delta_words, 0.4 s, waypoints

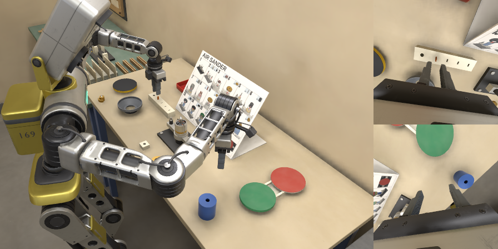R 119 772 811, 0 100 0, -13 0 -99, 64. L -138 852 1348, 0 100 0, 55 0 -84, 22. Base. Camera 934, 0 62 79, 100 0 0

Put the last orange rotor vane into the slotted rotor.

R right 0 L right 1 down 31 tipaway 0 B500500500
